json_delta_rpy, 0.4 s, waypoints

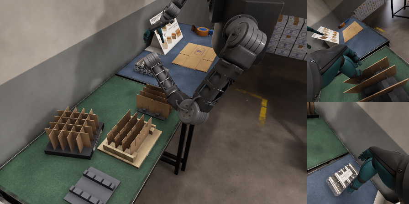R 374 -390 1048, 0 0 -100, 100 0 0, 96, tips 15 -12 123, 21 106 124, 4 106 125, -13 107 122. L 317 -53 942, 0 0 -100, 41 91 0, 14, tips 15 -32 124, 24 -61 125, 6 -61 125, -10 -40 66. Camera 353 1003 1678, 0 -77 -64, -100 -3 3

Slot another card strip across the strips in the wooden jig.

{"right": {"position": {"x": 0.2, "y": 0.7, "z": -0.1}, "rotation": {"roll": 0.1, "pitch": 0.0, "yaw": 0.1}}, "left": {"position": {"x": 0.0, "y": 0.2, "z": -25.0}, "rotation": {"roll": -0.5, "pitch": -0.2, "yaw": -0.5}, "grip": 0.15, "thumb": {"thumb_x": 0.1, "thumb_y": 0.0, "thumb_z": 0.0}, "index": {"index_x": 0.0, "index_y": -0.1, "index_z": 0.0}, "middle": {"middle_x": 0.0, "middle_y": -0.1, "middle_z": 0.0}, "ring": {"ring_x": 0.0, "ring_y": 0.0, "ring_z": 0.1}}}
